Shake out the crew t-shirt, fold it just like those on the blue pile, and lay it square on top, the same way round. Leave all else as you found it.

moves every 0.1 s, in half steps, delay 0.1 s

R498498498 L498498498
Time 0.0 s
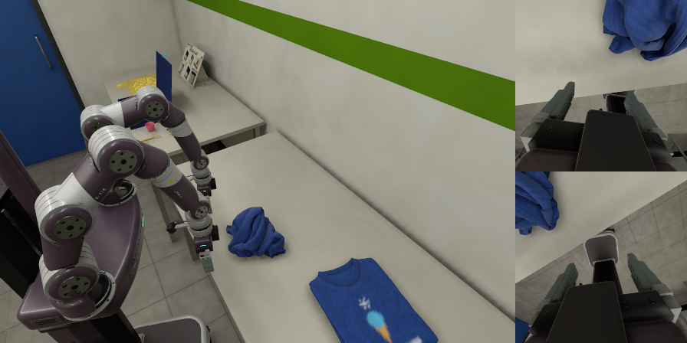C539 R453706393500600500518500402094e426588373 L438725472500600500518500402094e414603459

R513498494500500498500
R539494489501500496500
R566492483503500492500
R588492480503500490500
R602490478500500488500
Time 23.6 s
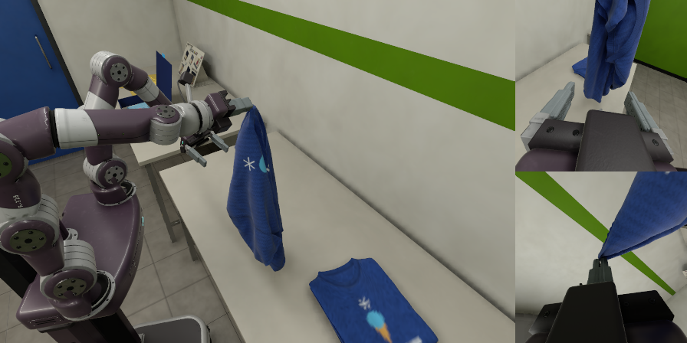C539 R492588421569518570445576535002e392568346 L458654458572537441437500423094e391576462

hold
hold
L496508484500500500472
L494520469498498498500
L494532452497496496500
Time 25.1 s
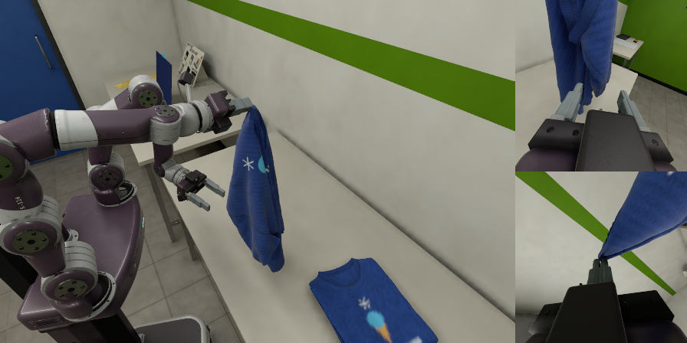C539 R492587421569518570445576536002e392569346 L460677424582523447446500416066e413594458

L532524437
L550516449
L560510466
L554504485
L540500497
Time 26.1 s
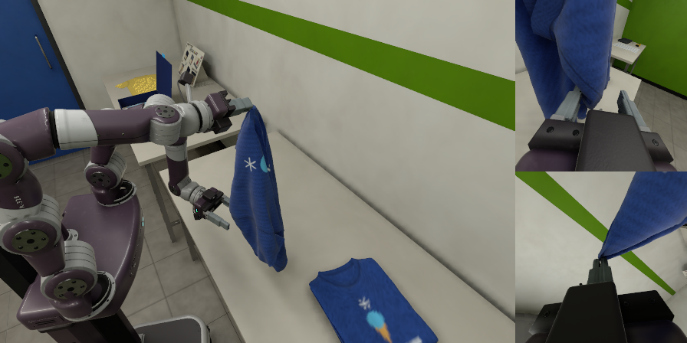C539 R492588421569518570445575535002e392568346 L475683412583520449448500415066e426602442

hold
hold
hold
hold
hold
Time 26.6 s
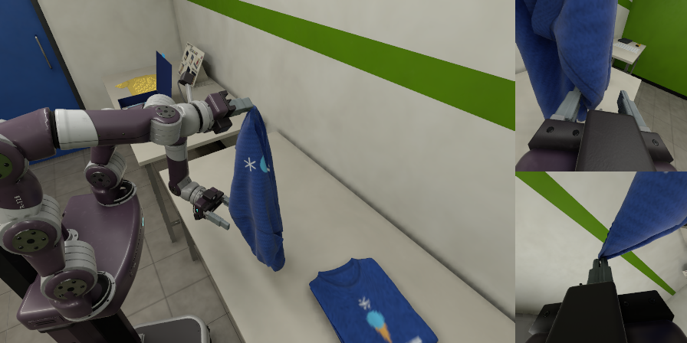C539 R492588421569518570445575535002e392568346 L476683412583520449448500415066e426602442

hold
hold
hold
hold
hold
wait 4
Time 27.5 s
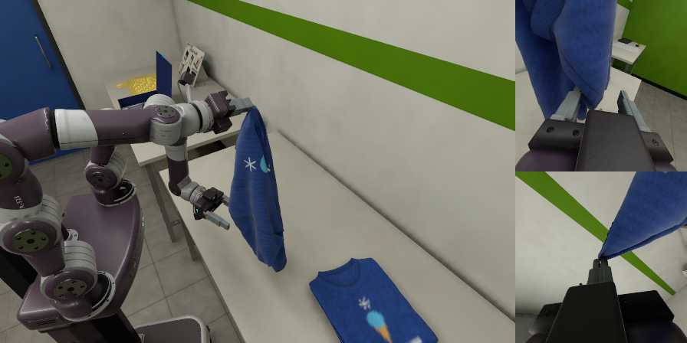C539 R492588421569518570445575535002e392568346 L476683412583520449448500415066e426602442

L498498500500500500460
L498498500500500500460
L498498498500500500460
L498498498500500500470
hold
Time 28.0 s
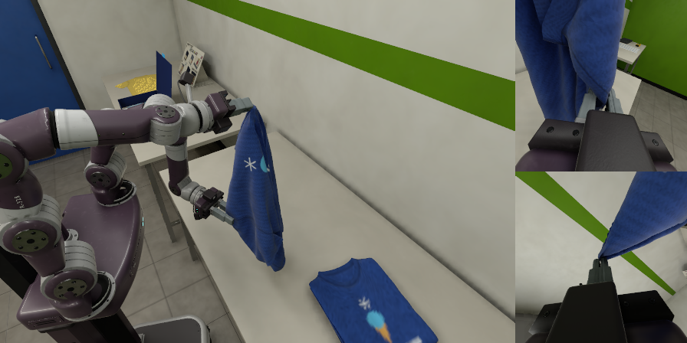C539 R492588421569518570445575535002e392568346 L476683412583520449448499415009e426602442

hold
hold
hold
hold
hold
R498498498502500502500 L489496520508496497500
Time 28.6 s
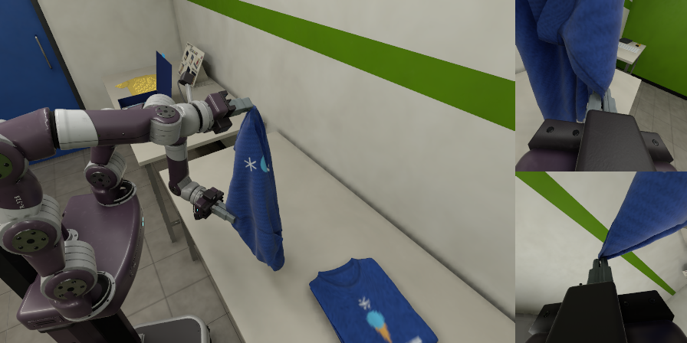C539 R492588421569518570445575535002e392568346 L476683412583520449448499415007e426602442

R499498496505502505500 L477490541513492494500
R501498494509504507500 L468480563519490491500
R503498492511504509500 L462472578525488489500
R505500491512504511500 L463466582526486486500
R505500491512504511500 L466462579528484484500
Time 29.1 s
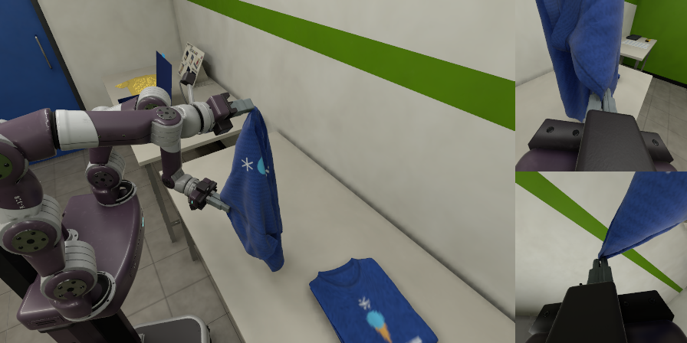C539 R493588420570517570442570540002e392568346 L470679424588522457454514412007e419598449

R505498489512504511500 L470456579528484486500
R504498487512504511500 L474452578528484486500
R504500487512504511500 L480450575531484488500
R507500489509506509500 L483450571531484492500e422458492
R507500491509506509500 L485442567533486493500
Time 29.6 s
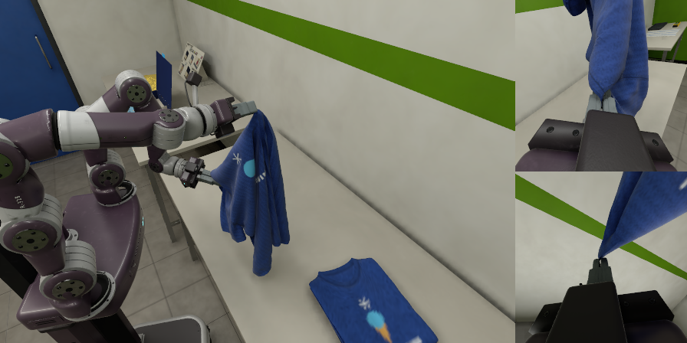C539 R495588417570518569436559549002e393568347 L463668445595520475469541414007e404588457

R505500491509504509500 L485434567534486495500
R503500490511504509500 L486428564534486495500
R505500489511506509500 L486424564534484495500
R507500491509506509500 L488420560534484495500
R507500491509504509500 L487416556534486497500
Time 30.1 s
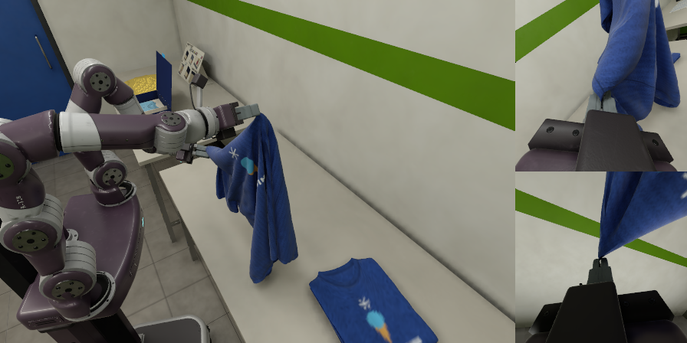C539 R497589415572518568434549557002e394568347 L459652462598520493481566427007e383576448

R507500491509504507500 L491414552536486497500
R507500491511504509500 L490414546536484497500
R507500493511506509500 L494416543534486499500
R507502493511506509500 L496416543533488504500
R507502491511508509500 L495414539533488508500
